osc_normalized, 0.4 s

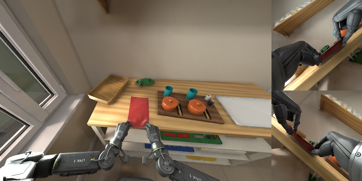R 400 -40 885, 74 25 -63, 61 17 78, 0, tips 13 32 105, 20 40 105, 6 43 106, -8 36 47, -18 35 43. L 401 65 885, 73 -25 -63, -61 18 -77, 0, tips 14 -33 105, 23 -42 106, 6 -43 106, -9 -36 47, -18 -35 43. Base. Head 4 42. Camera 135 6 1417, 74 5 -67, 7 -100 0

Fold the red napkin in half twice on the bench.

[0.187, -0.006, 0.188, -0.002, 0.282, 0.011, 1.00, 0.000, 0.000, 0.000, 0.000, 0.000, 0.000, 0.000, 0.000, 0.000, 0.000, 0.000, 0.000, 0.000, 0.000, 0.000, 0.189, 0.001, 0.189, -0.003, 0.290, -0.009, 1.00, 0.000, 0.000, 0.000, 0.000, 0.000, 0.000, 0.000, 0.000, 0.000, 0.000, 0.000, 0.000, 0.000, 0.000, 0.000, 0.000, 0.000, 0.000, 0.000, 0.000]
